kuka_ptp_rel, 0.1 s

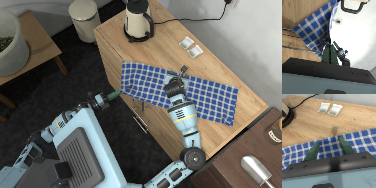R joints -46 128 100 78 61 -65 -141, 760 -417 590, 73 -12 -67, -17 -99 0, 64. L joints 85 11 -52 95 26 -24 -72, 652 -107 519, 63 -78 1, 0 1 100, 2. Torso joints 205. Camera 121 -319 1767, 39 7 -92, 12 -99 -2

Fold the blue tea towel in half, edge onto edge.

L: GRIP(0.9)
